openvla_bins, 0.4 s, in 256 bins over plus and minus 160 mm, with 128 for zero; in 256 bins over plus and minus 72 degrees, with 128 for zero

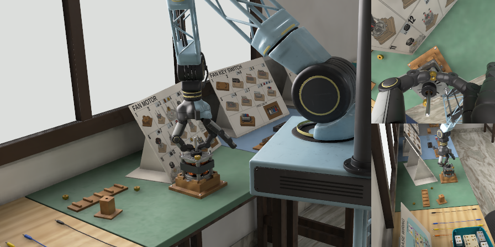R 33 89 1829, 5 96 28, 97 -11 20, 9, tips 0 -18 157, 30 123 158, 0 15 159, -30 123 158. Base. Camera 1524, -6 -96 -29

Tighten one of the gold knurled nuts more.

128 128 128 130 165 139 1 128 132 125 128 122 133 128 121 124 128 121 133 128 128 128
